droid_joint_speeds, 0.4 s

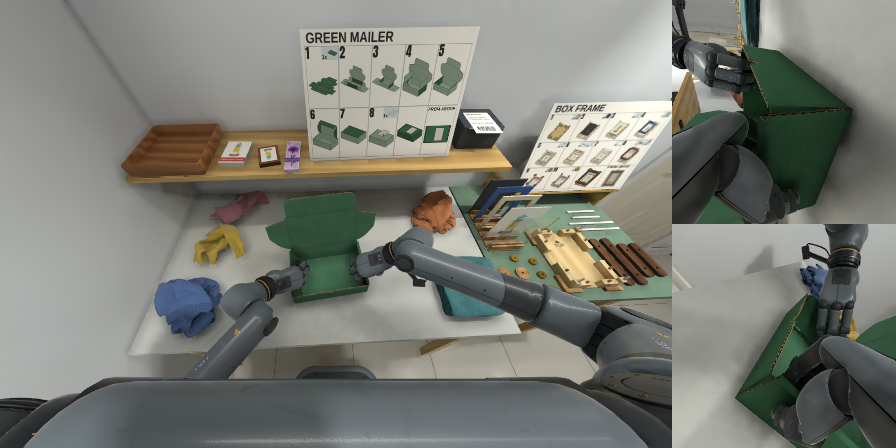R joints 21 54 -55 115 69 -47 -54, 419 -93 49, 18 3 -98, -14 99 0, 3, tips 16 39 121, 25 58 123, 6 59 122, -14 60 120. L joints -23 30 -33 118 16 -25 -66, 436 138 49, 73 12 -67, -16 99 0, 19, tips 15 -31 123, 25 -67 124, 6 -64 123, -14 -64 121. Torso joints 768. Base. Head 0 53. Camera 121 0 715, 60 0 -80, 0 -100 0

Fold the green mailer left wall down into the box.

[0.00, 0.00, 0.00, 0.00, 0.00, 0.00, 0.00, 1.00, 0.000, 0.000, 0.000, 0.000, 0.000, 0.000, 0.000, 0.000, 0.000, 0.000, 0.000, 0.000, 0.02, 0.03, 0.00, 0.01, 0.06, -0.05, 0.03, 0.71, 0.003, 0.001, 0.003, 0.001, -0.009, 0.000, 0.000, -0.002, 0.003, 0.000, 0.000, 0.000, 0.000, 0.000, 0.000, 0.000, 0.00, 0.00]
